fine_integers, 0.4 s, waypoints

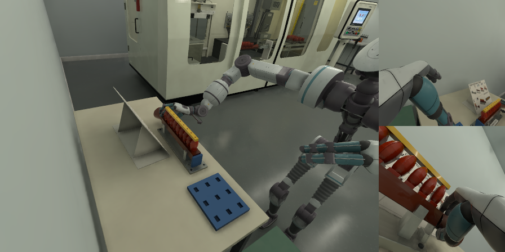R 697 -740 75, 79 -33 -52, 51 -13 85, 42, tips 17 28 153, 33 87 155, 9 93 153. L 711 102 455, 7 -76 -65, -89 25 -38, 119, tips 21 14 152, 30 -130 154, 6 -130 154. Base. Camera 1212 187 769, -50 -64 -58, -82 56 9
69721,-73965,7454,17699,12833,6453,4157,1747,2806,15263,3314,8658,15471,897,9349,15303,71059,10178,45497,13722,-21530,10458,11900,2136,1351,15194,2993,-12958,15360,578,-13009,15448,0,0,0

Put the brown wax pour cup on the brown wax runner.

69717,-73803,7345,17773,12886,6527,4367,1751,2699,15264,3331,8762,15471,896,9411,15357,71056,10309,45502,13739,-21540,10514,11900,2134,1348,15194,2993,-12955,15362,578,-13005,15449,6,-23,2
